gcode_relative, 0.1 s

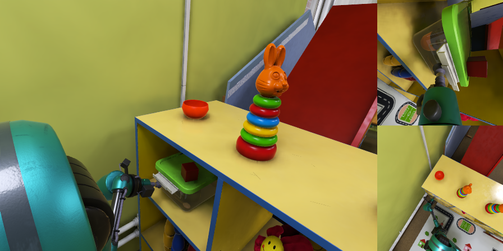R 350 -510 694, -2 -91 -41, -12 -40 91, 40. Camera -106 -190 1166, 66 -63 -40, -67 -74 7

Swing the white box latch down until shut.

G91 G1 X0.0 Y-2.4 Z5.1
